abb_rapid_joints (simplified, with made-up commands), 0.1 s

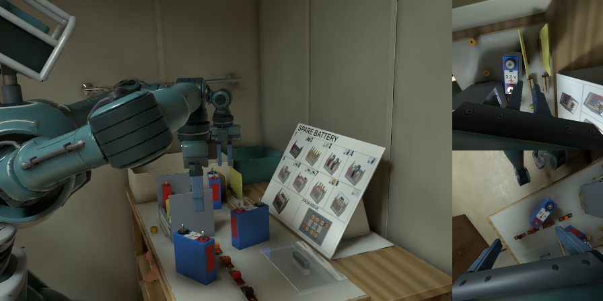R joints 122 55 -104 121 -68 91 -103, 366 -209 1002, -1 0 -100, 22 98 0, 110. L joints 105 31 -111 62 109 -85 -86, 589 250 934, -1 -1 -100, 92 -40 -1, 20. Torso joints 324. Base. Camera 158 -999 1289, 32 92 -23, 94 -34 -5
T_ROB_R: MoveAbsJ [121.6,54.6,-104.3,120.5,-68.1,91.2,-103.4], v10, fine, tool0;
T_ROB_R: g_MoveTo 110.0;
T_ROB_L: MoveAbsJ [105.3,31.2,-111.4,62.3,108.5,-84.9,-85.8], v10, fine, tool0;
T_ROB_L: g_MoveTo 20.2;
Set_torso [323.9];
Set_base [0.0,0.0,0.0];

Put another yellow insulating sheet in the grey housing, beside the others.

T_ROB_R: MoveAbsJ [121.6,54.6,-104.3,120.5,-68.0,91.2,-103.4], v10, fine, tool0;
T_ROB_L: MoveAbsJ [102.1,25.9,-111.1,45.3,108.8,-86.9,-83.3], v800, fine, tool0;
Set_base [-0.2,0.1,0.0];
